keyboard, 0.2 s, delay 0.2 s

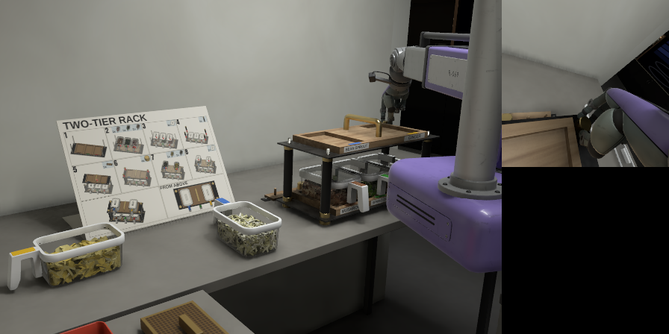R 430 273 1506, 0 100 1, 11 -1 99, 16, tips 9 36 119, 26 66 123, 2 67 124, -8 29 65, -17 31 57. Base. Camera 1274, 0 27 96, 100 0 0

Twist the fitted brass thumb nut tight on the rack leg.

> r3 w2 q1 z3 thumb 0 -2 0 index 0 1 0 middle -1 1 0
